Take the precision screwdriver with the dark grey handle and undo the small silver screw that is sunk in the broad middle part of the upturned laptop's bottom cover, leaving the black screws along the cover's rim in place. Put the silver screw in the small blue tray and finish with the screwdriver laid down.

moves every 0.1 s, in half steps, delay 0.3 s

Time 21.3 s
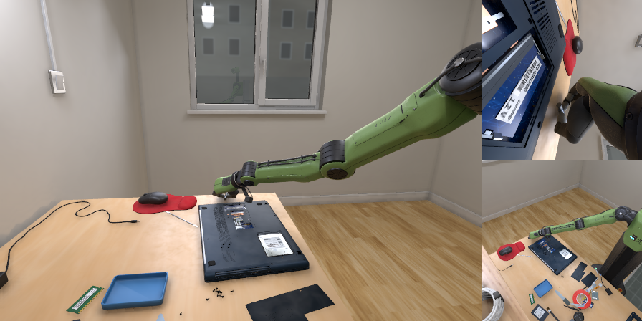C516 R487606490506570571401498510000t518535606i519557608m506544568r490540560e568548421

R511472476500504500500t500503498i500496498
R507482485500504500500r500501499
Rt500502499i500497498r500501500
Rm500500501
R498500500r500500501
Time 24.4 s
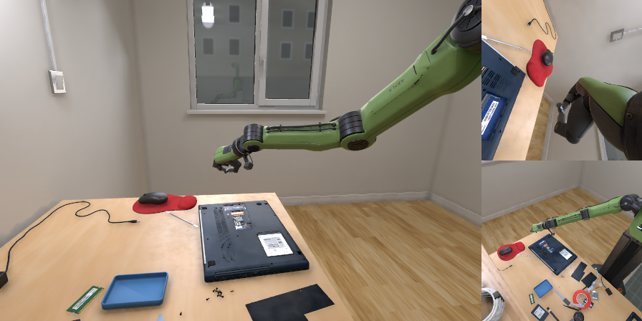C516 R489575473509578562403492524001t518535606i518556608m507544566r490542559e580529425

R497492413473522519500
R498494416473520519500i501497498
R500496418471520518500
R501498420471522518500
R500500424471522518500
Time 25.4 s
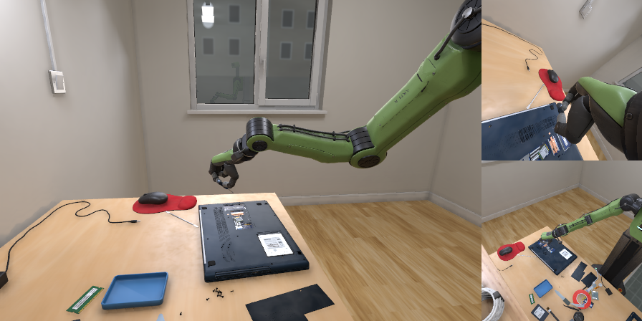C516 R488573430494598517425484564001t518535606i519556608m506545566r490542559e583539415

R509530449470520516500
R508532455472518514500
R510534465477516511500
R508528475484512509500
R508522483489508506500
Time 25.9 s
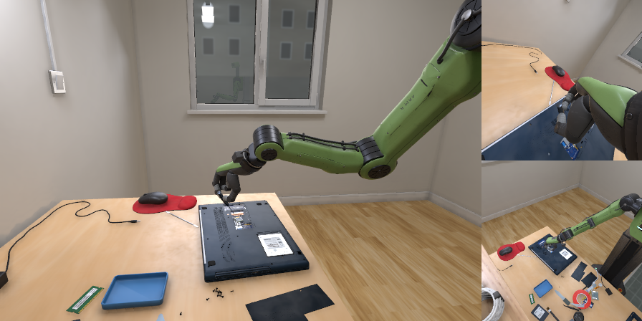C516 R489578414480598495440492580001t518535606i519556608m506545566r490542559e587544409

R504514491493504503500
hold
hold
hold
R506504499
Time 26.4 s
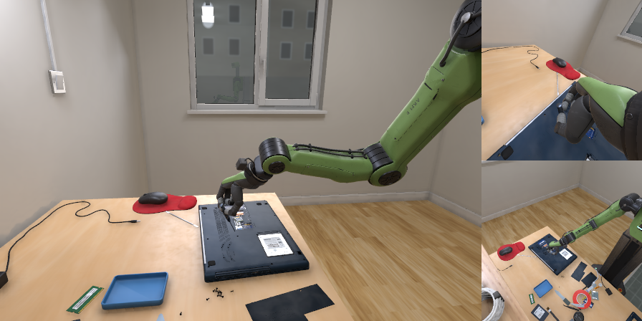C516 R491584408472595484449500586001t518535606i519556608m506545566r490542559e591547406

R513508499500498500500
R513510499
R506510499
R502508500
R502506500
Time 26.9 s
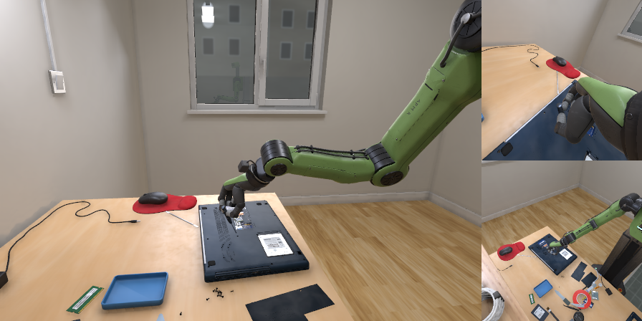C516 R492585408472595483448500586001t518535606i519556608m506545566r490542559e592547406

R502504500
R502504500
hold
hold
R500500500
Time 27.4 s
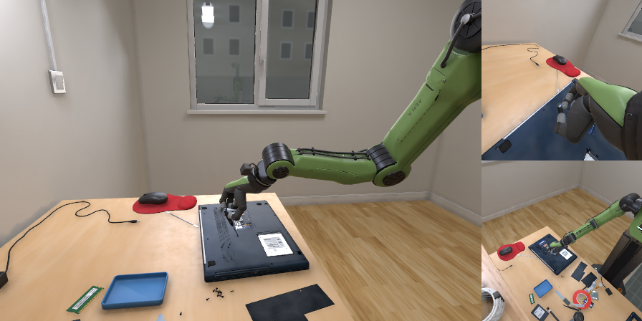C516 R493587408472595483448500585001t518535606i519556608m506545566r490542559e593547406

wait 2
R500502500
R500504500500498500500
R500504500
R500502500
R500502500
hold
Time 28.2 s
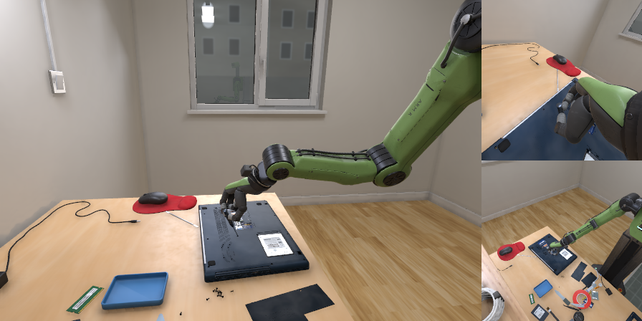C516 R493588408472595483447500585001t518535606i519556608m506545566r490542559e593547406

hold
R500498500
R498498498
hold
R498500498
R498502500500498500500
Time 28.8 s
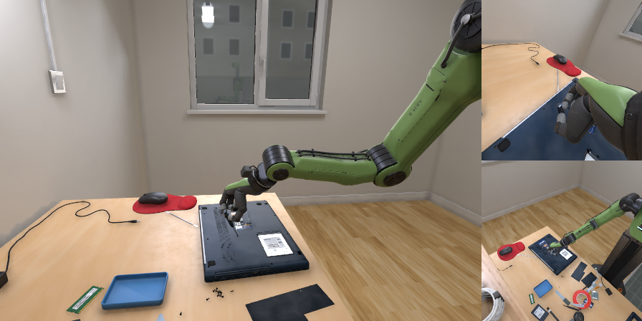C516 R493588408472595483447500585001t518534606i519556608m506545566r490542559e593547406

hold
R502502502
R505500503500500498500
R509498506503502497500
R511498506503502495500
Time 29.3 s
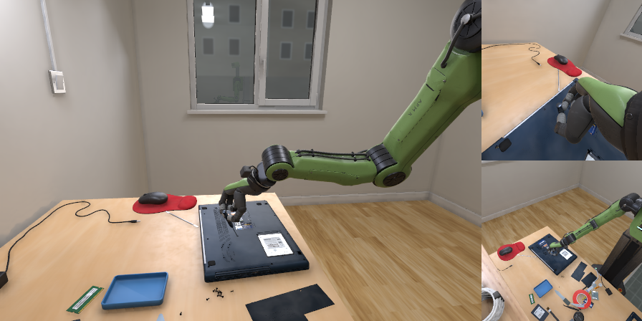C516 R492588408473595483447500585001t518535606i519556608m506545566r490542559e593547406

R512498509504500493500
R514498509504500493500
R514498509504500493500i500496498
R514500509504500493500m500500499r500500499
R514500509504500493500t500501500i500497499
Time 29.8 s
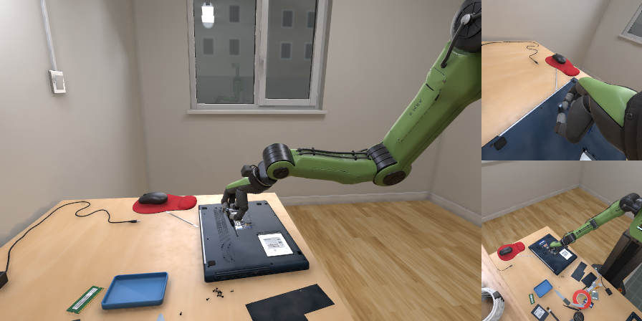C516 R495588409476596485447500585001t518535606i519556607m506545566r490542559e593547407

R514500509504500493500t500502500m500499500
R512500509504500493500r500500501
R510500508503500495500m500500501
R511500506503500495500t500503499
R509502504503500495500
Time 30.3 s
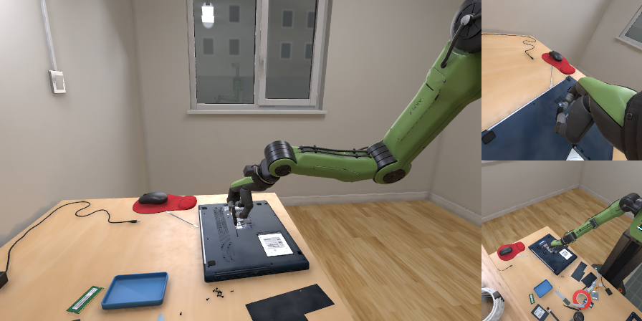C516 R499588412482598489448500585000t518534606i519555607m507544566r490542558e594546409

R507502504
R503502503
R502500502500498498500t500502499i500498500
Rt500502499i500497500r500500499
R500500500500500500500t500503501i500498501m500499508r500498507
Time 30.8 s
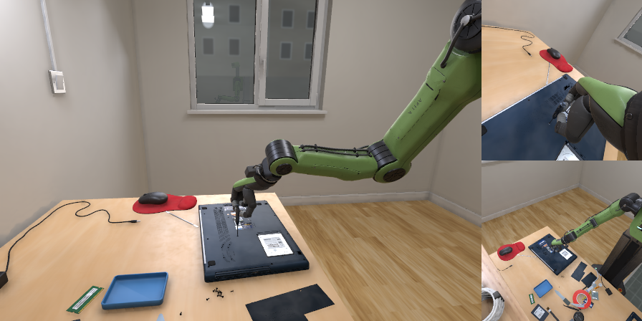C516 R501588413486599491448500585000t518536606i519554607m507544566r490542559e595546409

Rt500503501
Rt500503501i500499501
Rt500504500
Rt500501499i500498499
R499502496500496498500t500499499i500499499
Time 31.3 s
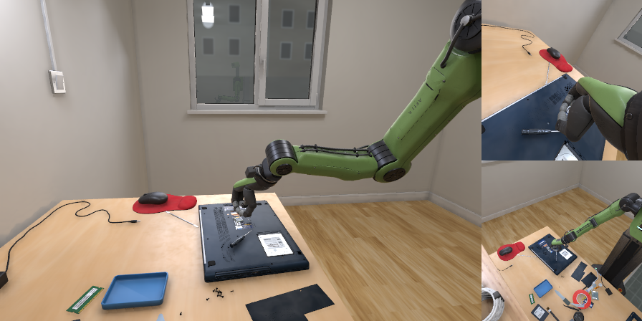C516 R502588414487599492447500585000t518539606i519552608m507543572r490540564e595545410

R498506491502490498500t500494499i499505499
R497512487503482497500t500490501i499512500
R496518483505478495500t500490501i498513500
R495520478506474493500i499509500
R493522474508470493500t500497500
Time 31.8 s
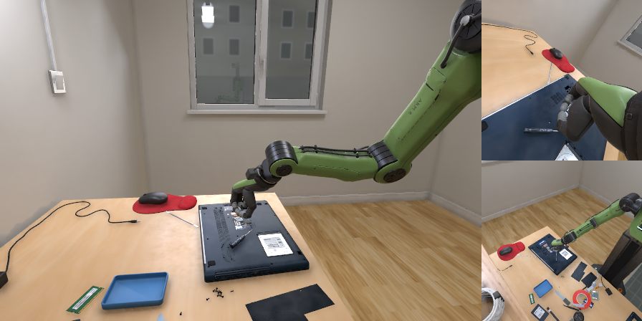C516 R501589413488599492445500583000t517538606i519553608m507543574r490540566e595546409

R493522474508468493500
R493522474510468494500
R495520476507472495500
R496520479507476497500
R498516483505482497500
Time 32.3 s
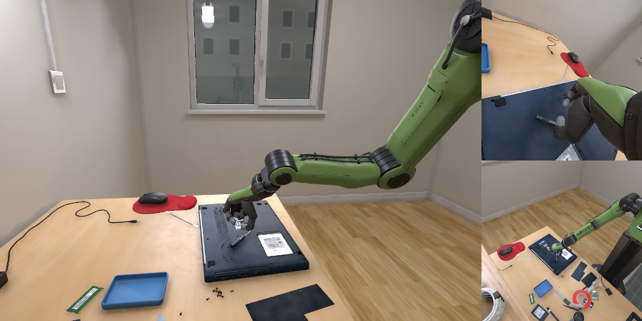C516 R500594407495600496425499566011t517529607i518566608m507543574r490540566e595548405

R497510487504486499500
R497504493502492498500
hold
hold
R500502498
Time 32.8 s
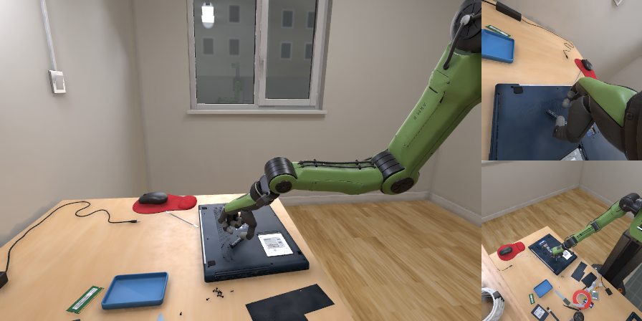C516 R499598403498600501414498551011t517529607i518566608m507543574r490540566e595550401

R500512498500498500500
R502520500500496500500
R502524500500496500500
R502522500
R500518500500498500500
R500512500500498500500
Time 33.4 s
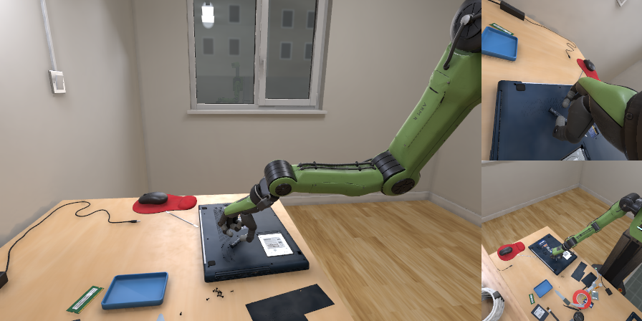C516 R499600403499600501413499550011t517529607i518566608m507543574r490540566e595550400

hold
hold
hold
Rt500505500i500495500
hold
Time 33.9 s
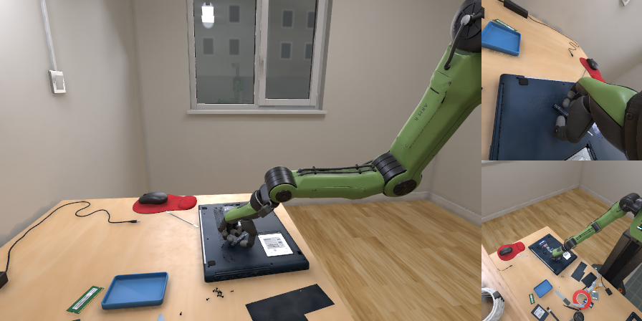C516 R499604403499600501412499548011t517529606i518566607m507543574r490540566e595551399

hold
Ri500495500
hold
Rt500501500i500496500
Rt500502500i500496500
Rt500499499i500499499
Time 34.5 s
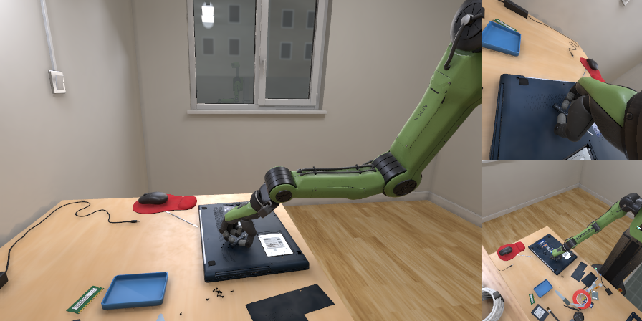C516 R499604403499600501412499548002t517534606i518560607m507543574r490540566e595551399

Rt501502498i501497498m500500498r500501498
Rt501504497i501496497m500500497r500500497
Rm500500497
Rt501505499i501495499m500500497r500500497
Rm500500497r500500497
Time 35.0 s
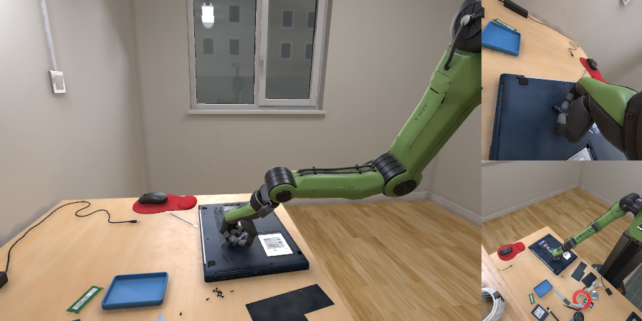C516 R499604403499600501412499548002t517534606i519557607m507543574r490540566e595551399

R498496500499500504500m500500497
R497492497496502507500t500506498i500495498m500500497r500500497
R495484497493506513500i500494497m500500497
R495476497490508518500
R492470498487508524500t501506497m500500497r500501497
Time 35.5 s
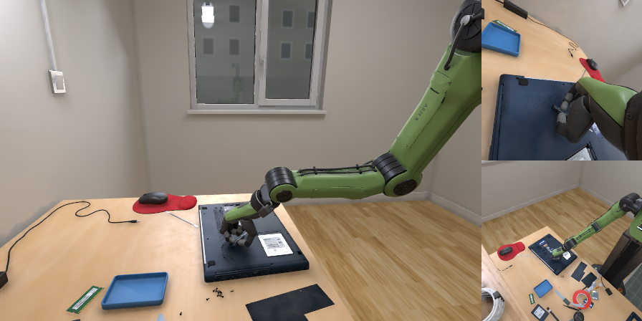C516 R499604403497600500412497548000t518535606i519556607m507543569r490540561e596551400

R490464498483508529500
R490462500481508531500
R492464500477508532500m500501498r500501499
R492466500475508531500
R494468499473506529500
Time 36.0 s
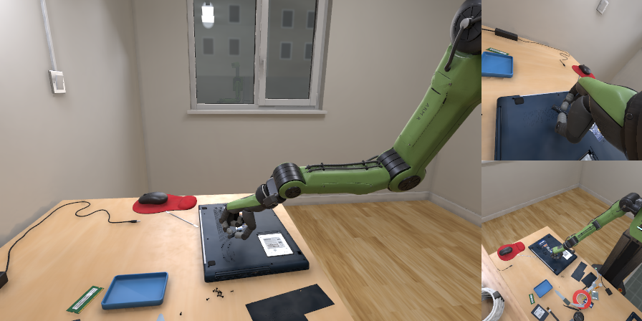C516 R497598402480598492417488554000t517535606i519556607m507543565r490541557e601549404

R494470499471504528500
R496474501470502526500
R497478503468502524500
R497480505466500523500
R499484506467498521500
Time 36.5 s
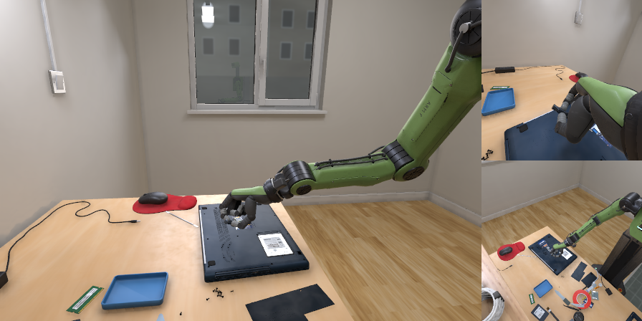C516 R494589401455585473425480563000t517535606i519556607m507544563r490542556e607545412

R498486508467498521500
R500490510465498519500
R499494512464498517500
R501498515464498517500
R502502517464496517500
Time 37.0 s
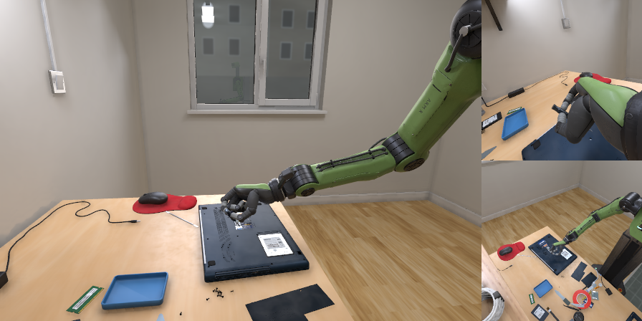C516 R493583402439560449428485568000t517535606i519556607m507544563r490542556e610541418

R502504517468496515500
R503506515473498512500
R504506511477500509500
R504506509482500506500
R503504505491500504500
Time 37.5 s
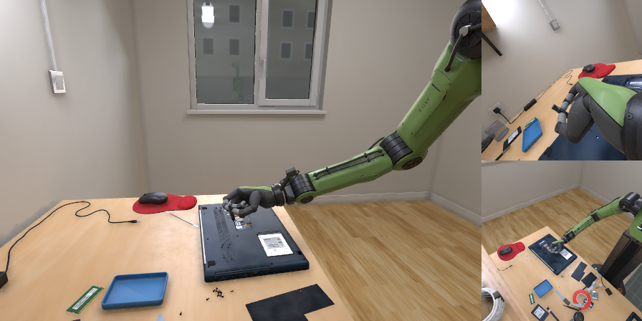C516 R493581405434533433428496569000t517535606i519556607m507544563r490542556e610540419

R500502502497500503500
hold
hold
hold
R502504500
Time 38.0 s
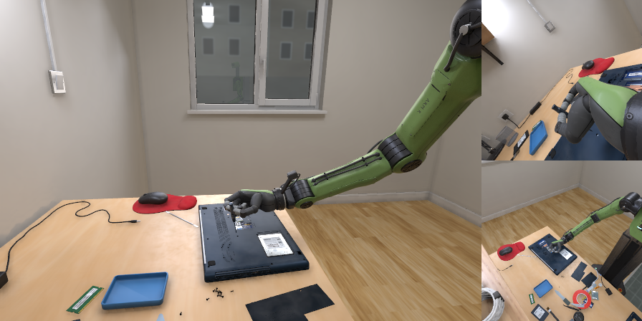C516 R494582407433522429428500569000t517535606i519556607m507544563r490542556e609541417

R502510500
R502512500500502500500
R502510500
R502508500
R502508500
R502506500
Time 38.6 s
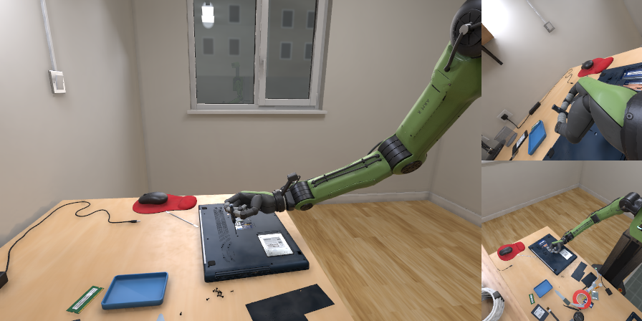C516 R494584407432522430428500569000t517535606i519556607m507544563r490542556e608542416

R502504500
R500504502
R500504502
hold
hold
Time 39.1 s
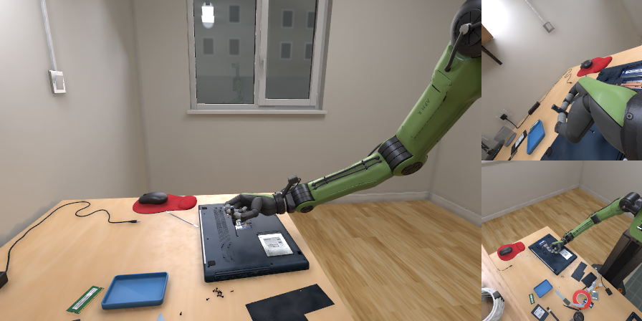C516 R494585407432522430428499570000t517535606i519556607m507544563r490542556e608543415

R502502500
R502500500
hold
R502500500
R502502500
R502504500
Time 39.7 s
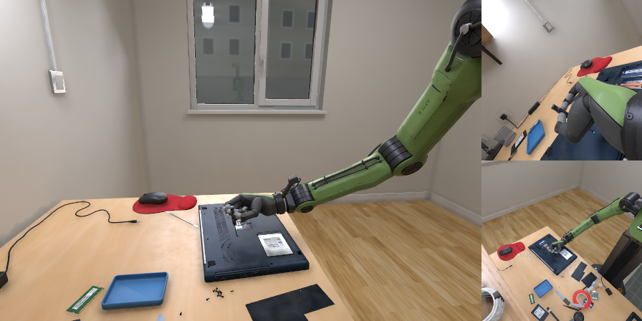C516 R494585407432522430428499570000t518535606i519556607m507544563r490542556e608543415

R500506500
hold
R500502500
hold
Rt501505498i501494497m500501500r500501499
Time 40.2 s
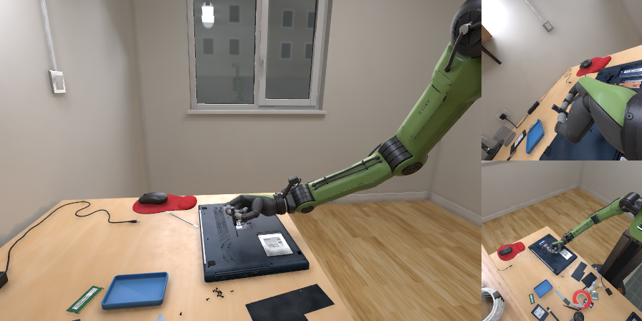C516 R495586407432522430428500570000t517535606i519556607m507544563r490542556e608543415

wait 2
R503500503
R505500505500500498500
R508498508500498498500
R510498510502498498500
R512500513503498497500
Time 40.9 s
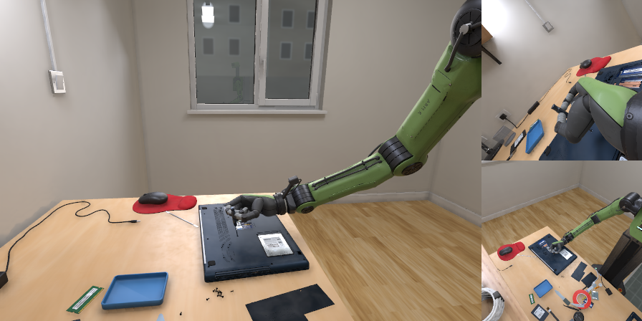C516 R495586408432523430428500570000t518535606i519556607m507545563r490543555e608543415

R513500515503498497500
R515500516505498495500
R515502516508498493500
R513502513508500492500
R512502511510500492500
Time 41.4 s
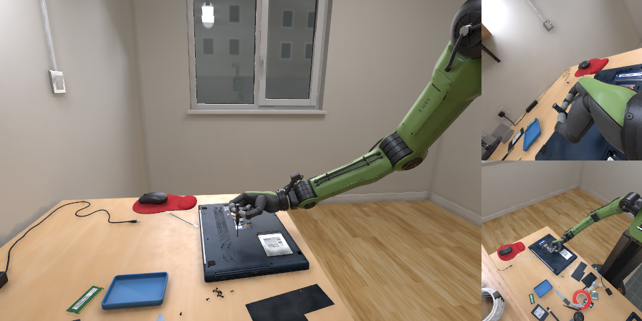C516 R498586411434526429427500568001t518535606i519556608m507545563r490543555e610540418

R508502508512502490500
R507502506513502487500
R505502503513504487500t501503499i501495497
R504500501513504488500t501503500m500500501r500500501
R502500500510502492500
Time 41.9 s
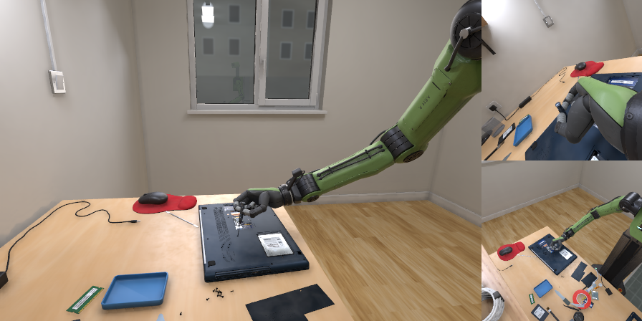C516 R501586414436536432427500568001t518535606i519556608m507545563r490543555e612536423

R502500500506502493500r500499502
R500500500503502497500t501503499i501497498m500499502r500499502
Ri501496498
Ri501497498r500500501
Ri500497498m500500501r500500501
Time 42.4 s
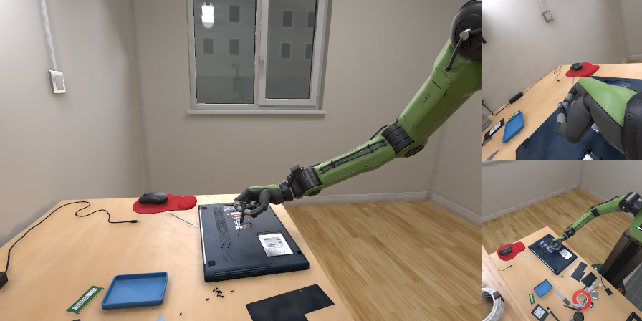C516 R502587414439548437429500570001t517534606i519556608m507545564r490543557e614533426

R500500500500500498500m500500501
R500500500505502495500
R502500498508504492500
R502500498513508487500
R502500498516512481500
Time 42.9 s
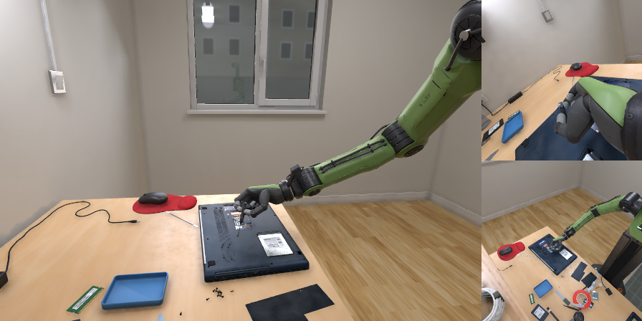C516 R502587414438548438429500570001t518534606i519556608m507544566r490542558e614533426

R501498496519514480500
R503498497519516480500
R503498495517518479500
R503498495514516481500
R503500497511512486500
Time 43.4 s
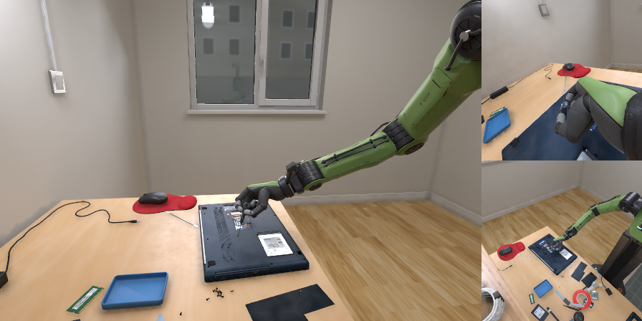C516 R502587415442565451436500577001t518534606i519557608m507544566r490542559e615532427

R502500498506508489500r500499501
R502500498503504495500i500497499
Rt500503499m500500499r500500499
R500500500t499503499m500500498r500501498
Ri501497499
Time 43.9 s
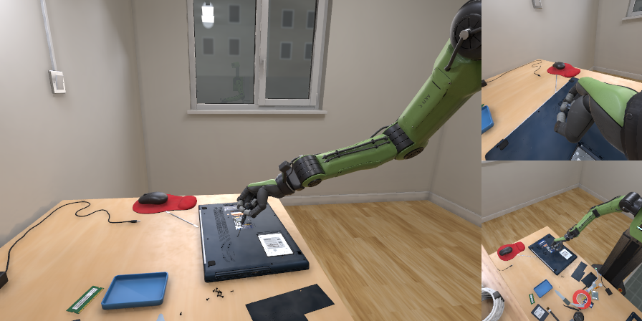C516 R503588414446576464445500583000t518536606i519555607m507544566r490542559e613534425

Rt500504499r500501498
Ri501497499
Rt500503499
R500500500500502498500t500501500i500499500r500500501
Rt500499500i500501500
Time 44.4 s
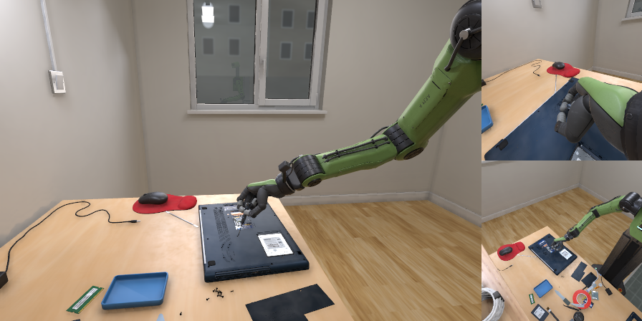C516 R503588414446577465445500583000t518536606i520554607m507544564r490543557e613535424

R498498498506506493500t500497500i500502500
R499500496509510486500t500496501i499503500
R497498493513514478500
R495500495516516473500t500498500
R493498494517512471500t500501499
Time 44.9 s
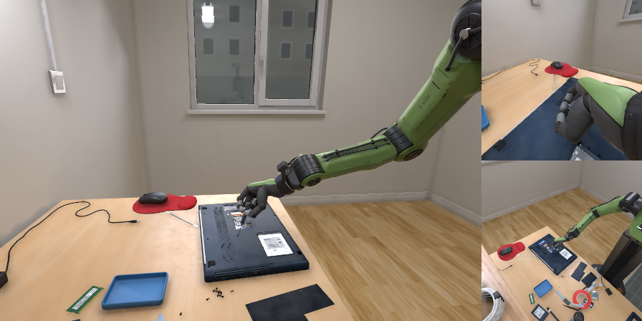C516 R503588414448579468448500585000t518534607i520555607m507544564r490543557e613535424

R493500494515506469500
R493500496515498470500i500500499
R495500497515492470500
R494498499513490476500
R496498499511490480500
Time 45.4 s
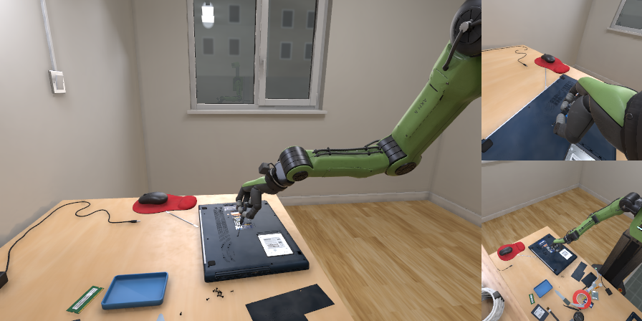C516 R502588414467593484456500590003t518533606i519557607m507544564r490543557e604543415

R496500501507492487500
R498500500504494493500
Rt499501499m500500501
hold
Ri501500500
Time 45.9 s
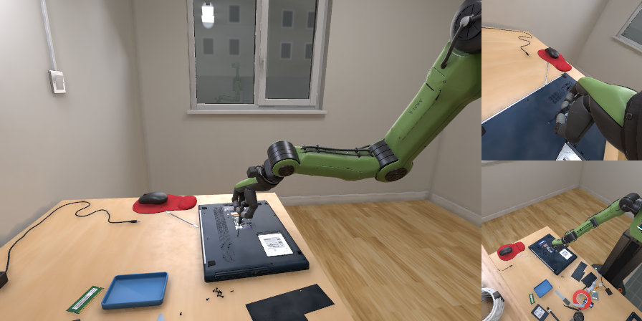C516 R502588414484598491449500586003t518533606i519558607m507544564r490543557e596545410

hold
hold
Rm500500499
hold
Rt500502499i499499500m499499509r500497508
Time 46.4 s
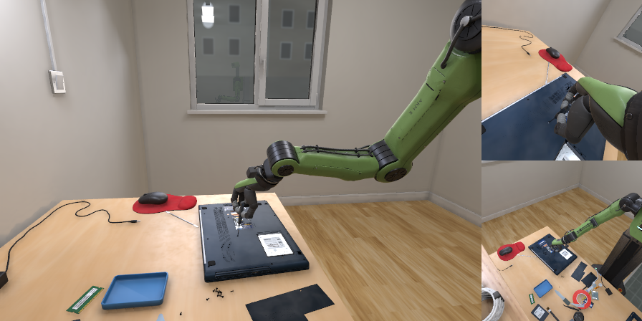C516 R502588414485598491448500586002t518534606i519558607m507544565r490543557e596545410

Rt501506497i500496498m500499507r500498506
Rt501511495i501491496m500500503r500499502
Rt501510496m500500497r500500497
Rr500500497
R500502498500498500500m500500497r500501497
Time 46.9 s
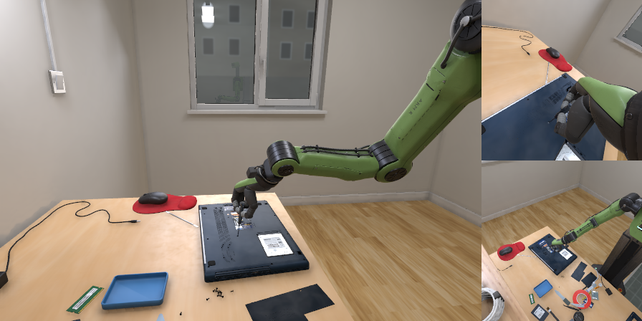C516 R502588414485598491448500586000t518535605i519558607m506543571r490540563e596545410

Rm500500497r500501497
R500504500m500500497
Rt501511494i502489493m500500497r500501498
Rt501514493i502487492m500501498r500501498
Rt502516491i503485491
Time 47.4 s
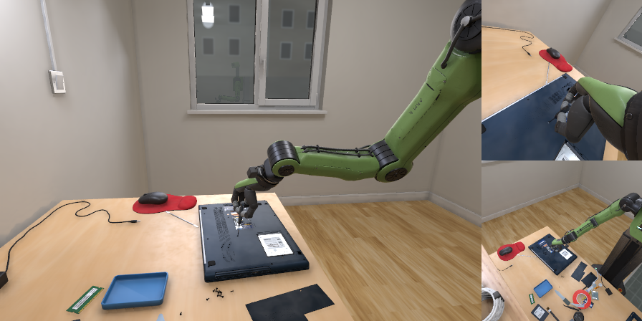C516 R502588414485598491448500585000t518536606i519557607m506543566r490542558e596545410

Rt501518489i502483489m500501499r500501499
Rt502519488i503481487m500501499
Rt503520487i505480486
R500504502
R497504503500502500500
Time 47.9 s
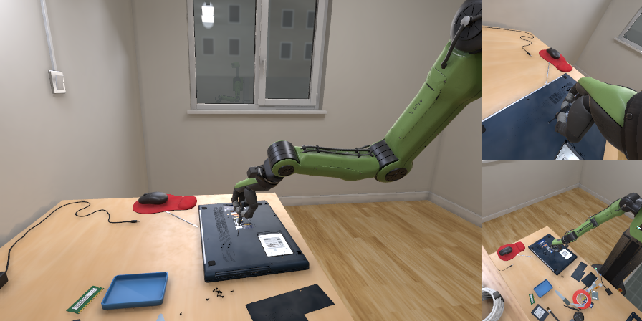C516 R502588414485598491448500585000t517536606i519558607m506544563r490543556e596545410

R497506503500500500500
R500508502
R502510500500498500500
R500514500
R500514502500498498500
R500516502500498498500
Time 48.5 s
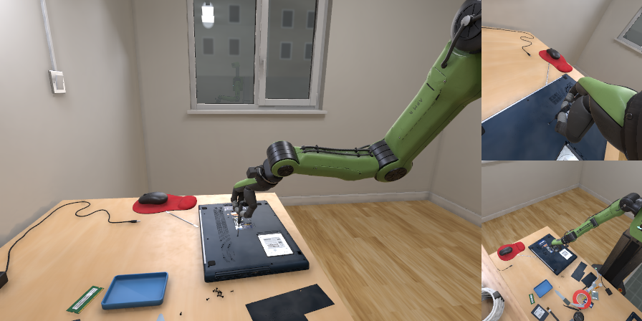C516 R502588414484598491447499585000t517536606i518558607m506545563r490543556e596545410

hold
hold
hold
R498514502503492495500
R496512499508484493500
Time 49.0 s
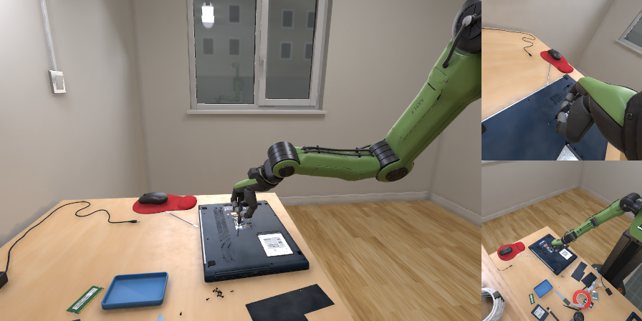C516 R501589414484598491446499584000t517536605i518558607m506545563r490543556e596545410

R495512497510476492500
R493512494512470490500
R493510494514468491500
R495510493516466491500
R497512493515464495500
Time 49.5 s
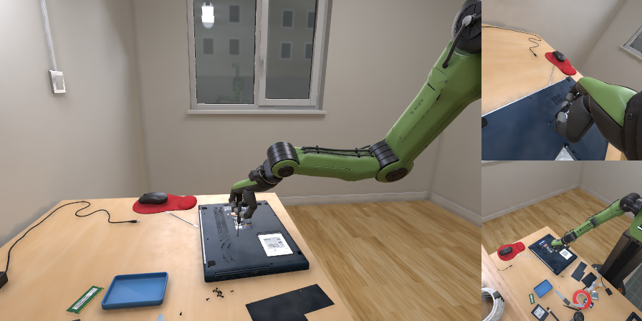C516 R501589413488599494438497578000t518536605i518558607m506545563r490543556e596545410

R502512492517464498500
R504510493517464498500
R502510492517466498500
R502512492517466498500
R502512490517468498500t501520488i505480485
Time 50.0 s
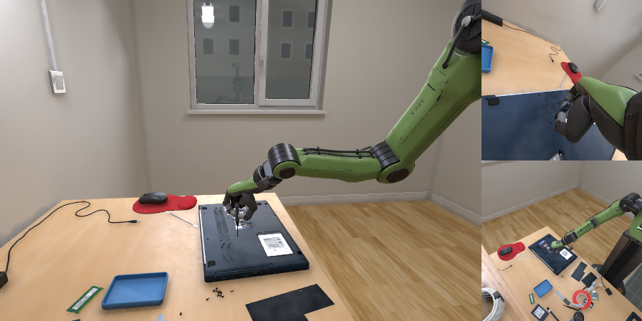C516 R500589411492600504419491559000t519536605i518558607m506545563r490543556e597546409

R502510492517472498500
R501510496513478497500
R500510498509486498500
hold
hold
